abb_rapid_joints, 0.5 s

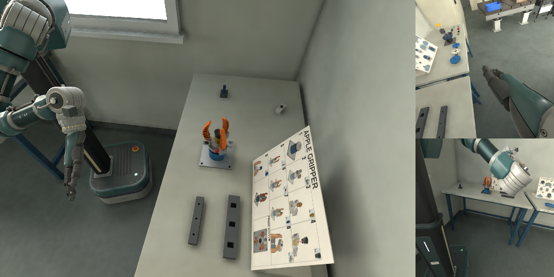R joints -46 39 58 131 21 -100 139, 224 -590 1069, 57 -36 -74, -73 -64 -25, 27, tips 61 101 76, 27 138 103, 4 147 109, -17 136 106, -42 118 90. Torso joints 815. Base. Camera 468 -973 1653, 12 60 -79, 98 -20 -1
MoveAbsJ [-45.5,38.5,58.0,130.6,20.7,-100.5,139.4], vmax, fine, tool0;
g_MoveTo 26.5;
Set_thumb [60.5,100.6,75.6];
Set_index [26.5,137.8,102.9];
Set_middle [4.2,146.6,108.6];
Set_ring [-16.8,136.3,105.9];
Set_little [-42.3,118.3,89.5];
Set_torso [814.8];
Set_base [0.0,0.0,0.0];

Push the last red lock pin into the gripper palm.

g_MoveTo 0.0;
Set_thumb [33.0,79.2,95.3];
Set_index [28.7,110.2,121.3];
Set_middle [5.0,39.1,67.5];
Set_ring [-9.8,35.7,62.8];
Set_little [-21.9,36.4,58.3];
Set_base [0.1,0.0,0.0];
